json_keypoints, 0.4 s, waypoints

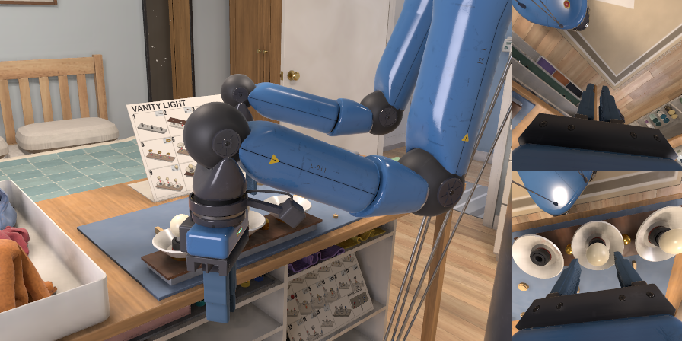R 480 -50 942, 0 0 -100, 59 81 0, 62. L 370 421 967, 0 0 -100, 0 100 0, 14. Base. Camera 199 927 1319, 23 -92 -31, -97 -24 0
{"right": {"points": [480.1, -50.8, 1062.0, 456.5, -83.8, 941.8, 504.5, -17.2, 942.1]}, "left": {"points": [370.0, 421.1, 1086.7, 369.8, 437.8, 966.6, 369.7, 403.4, 966.8]}, "base": [0.0, 0.0, 0.000]}

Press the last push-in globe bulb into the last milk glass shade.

{"right": {"points": [473.4, -116.0, 1089.0, 449.3, -149.1, 969.0, 497.4, -82.5, 969.0]}, "left": {"points": [370.0, 420.9, 1086.8, 369.9, 437.6, 966.7, 369.7, 403.2, 966.9]}, "base": [-0.1, -0.1, 0.000]}
